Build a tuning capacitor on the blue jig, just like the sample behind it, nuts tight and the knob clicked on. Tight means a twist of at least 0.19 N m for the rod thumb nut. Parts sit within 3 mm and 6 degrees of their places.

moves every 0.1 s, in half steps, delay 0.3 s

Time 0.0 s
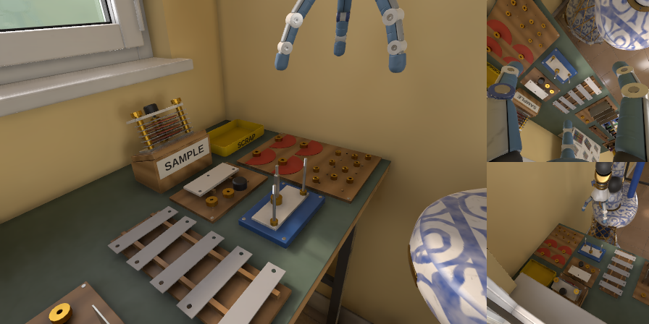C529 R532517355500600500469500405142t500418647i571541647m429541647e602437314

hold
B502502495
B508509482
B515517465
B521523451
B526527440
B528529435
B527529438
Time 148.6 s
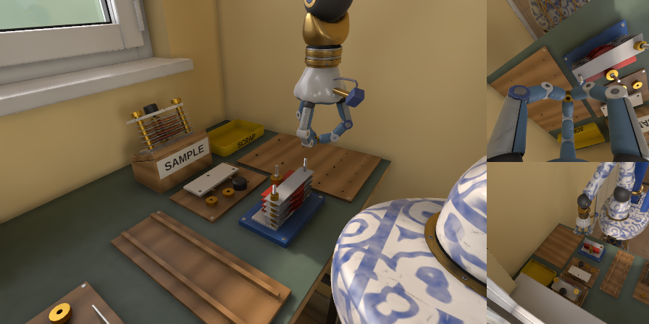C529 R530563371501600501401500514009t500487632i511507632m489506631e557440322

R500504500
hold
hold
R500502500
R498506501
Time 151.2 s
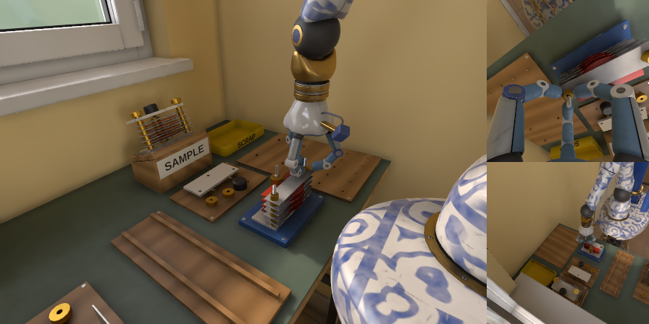C529 R528571371500600500401500514023t500481632i517510632m483509632e550443327

R423464530t500497500i502502500m498501500
R397480538499504498500t500492500i507505500m493504500
R383488541498510501500t500487501i512507502m489507502
R377496542501526502500t500487506i515508509m486508509
R377502542501544502500t500484513i513507512m485509513
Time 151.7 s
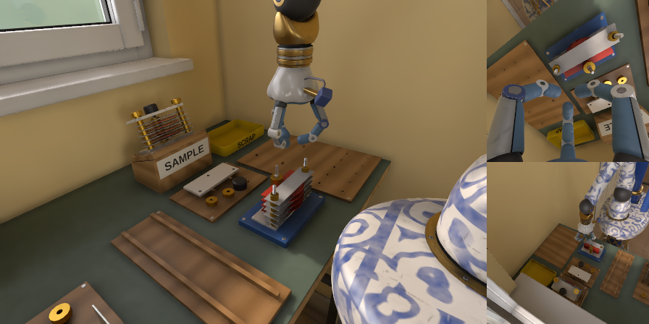C529 R516558376500600500401500514026t500478633i518510632m481511633e547443325

R384510539501552502500t500483511i512507509m485508510
R396522536501550502500t500483506i515509506m485509505
R422548528502540503500t500487502i513508503m488507502
R447572521502528503500
R472578511502516503500t500495500
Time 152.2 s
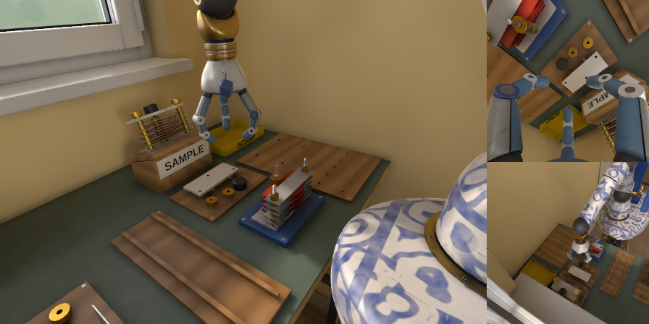C529 R481559388501600499413502550080t500452646i541523645m458524646e526457334

R490572506t500498500
R499552503501502502500
R501532502e488514502
R500514500
R502504499
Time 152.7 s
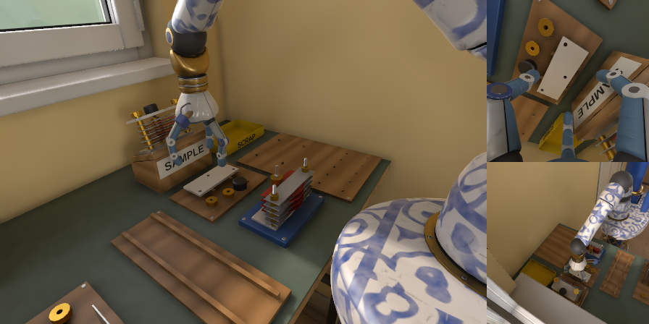C529 R474576391501600500421500562098t500443647i549529647m450529647e516468340

hold
hold
R498510501
R498520501
R498528501
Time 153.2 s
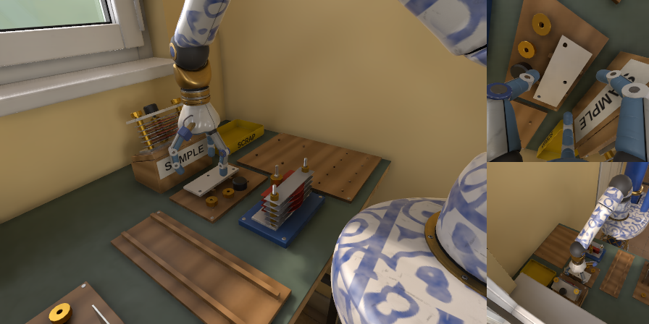C529 R474579391500600500421500562098t500443647i549529647m450529647e515469339

R498530501
R500524500501498502500
R500516500t500503500i498499500m502499500
Rt500509500i493496500m506496500
R500502500t500512500i490494500m510494500
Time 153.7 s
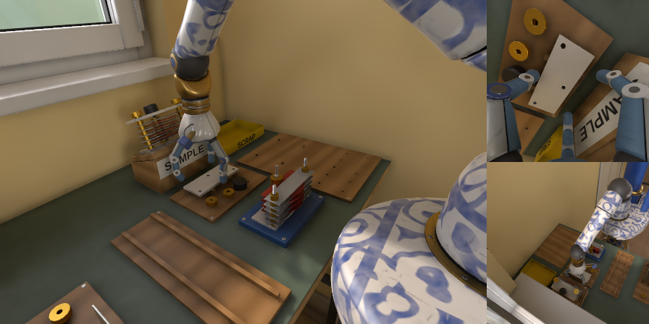C529 R473586391500600500421500562098t500443647i549529647m450529647e513473341

Rt500498500i490494499m510494500
Ri490494494m510494495
Rt500502500i499499500m501499500
Rt500511499i498499501m503499500
Rt500513499i496498502m504498501
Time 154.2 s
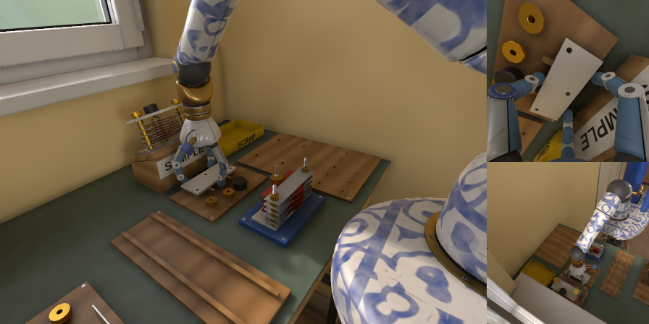C529 R473587391500600500421499561077t500446647i537522645m462522646e513473342

Rt500510499i493496500m507496500
Rt500509499i492495499m507495499
R500496500i494495499
R500486500i496495499m504495499
R503468501i497494499m504494499
